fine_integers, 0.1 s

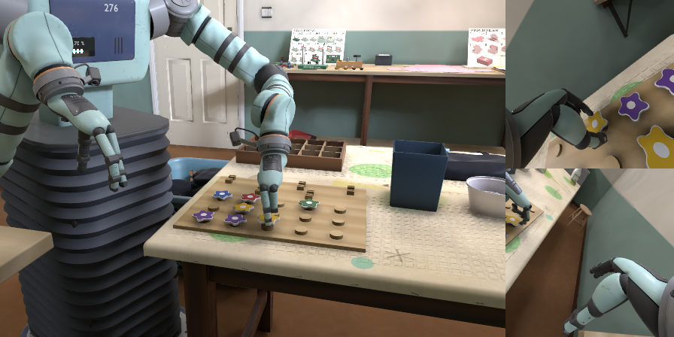R 419 -197 170, 0 0 -100, 100 0 0, 81, tips 13 -10 103, 18 89 104, 3 89 105. L 516 71 34, 0 0 -100, -64 77 0, 23, tips 13 -14 104, 13 -62 105, 6 -37 56. Base. Camera 936 -476 364, -61 73 -32, 77 64 0
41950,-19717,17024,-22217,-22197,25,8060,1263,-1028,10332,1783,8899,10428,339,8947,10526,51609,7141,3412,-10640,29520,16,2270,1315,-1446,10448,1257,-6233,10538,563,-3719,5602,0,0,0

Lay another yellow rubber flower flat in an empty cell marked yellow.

41955,-19708,17026,-22224,-22202,18,8060,1259,-1023,10334,1785,8896,10429,337,8945,10527,51273,7878,4751,-10772,29483,22,764,1314,-2145,10348,1357,-5533,10438,563,-3719,5502,13,6,0
